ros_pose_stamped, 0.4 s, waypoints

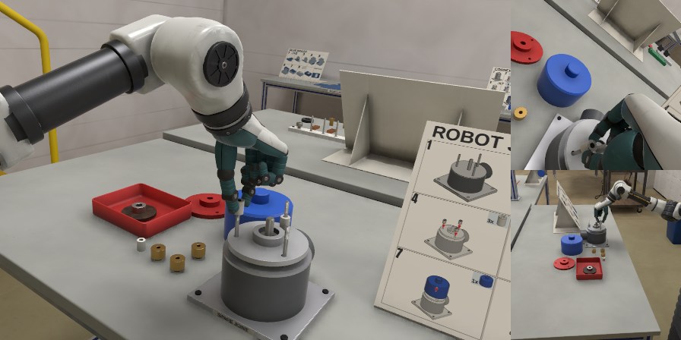R 498 -588 157, 0 0 -100, 100 0 0, 3, tips 15 33 125, 16 59 125, 6 44 72, -10 41 63, -21 40 57. Base. Camera 80 -902 387, 77 54 -33, 60 -80 8
pose: {position: {x: 0.4976, y: -0.5878, z: 0.1573}, orientation: {x: 0.709, y: 0.706, z: 0.001, w: 0.001}}
gripper: {position: 0.0035}
thumb: {thumb_x: 0.0153, thumb_y: 0.0328, thumb_z: 0.1247}
index: {index_x: 0.0158, index_y: 0.0587, index_z: 0.1255}
middle: {middle_x: 0.0062, middle_y: 0.0438, middle_z: 0.0715}
ring: {ring_x: -0.0097, ring_y: 0.0410, ring_z: 0.0630}
little: {little_x: -0.0215, little_y: 0.0398, little_z: 0.0574}
base: {forward: 0.0000, left: 0.0000, turn_left: 0.000}

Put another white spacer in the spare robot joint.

pose: {position: {x: 0.4979, y: -0.5878, z: 0.1518}, orientation: {x: 0.709, y: 0.706, z: 0.001, w: 0.002}}
gripper: {position: 0.0000}
thumb: {thumb_x: 0.0158, thumb_y: 0.0366, thumb_z: 0.1237}
index: {index_x: 0.0161, index_y: 0.0564, index_z: 0.1247}
middle: {middle_x: 0.0061, middle_y: 0.0439, middle_z: 0.0708}
little: {little_x: -0.0213, little_y: 0.0398, little_z: 0.0575}
base: {forward: -0.0001, left: 0.0000, turn_left: 0.000}
